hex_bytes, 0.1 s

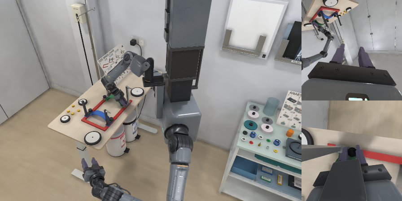R -231 1293 1443, 50 86 -8, -15 0 -99, 27. L -333 1008 671, -50 16 85, -80 -45 -39, 44. Base. Camera 2228, 0 66 75, 100 1 0

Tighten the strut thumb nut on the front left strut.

8008008008008008009B7800800800800800800887800800800
